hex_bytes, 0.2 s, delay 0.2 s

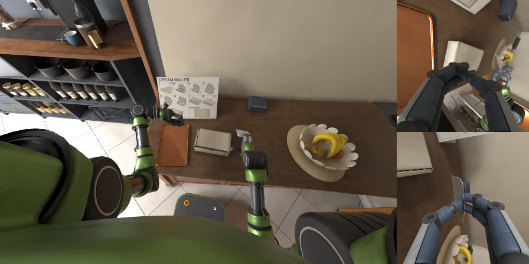R 259 658 360, 18 35 92, 6 -94 34, 0, tips 0 -6 145, 12 7 146, -12 6 146. L -97 658 458, 70 71 4, 71 -70 4, 0, tips 0 -1 141, 12 2 144, -12 3 143. Base. Camera 850, 0 86 51, 100 0 0

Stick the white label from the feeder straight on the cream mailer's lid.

8008AA7C1800800800FFF800800800800800800800800800800888776800800800FFF800800800800800800800800800800800800
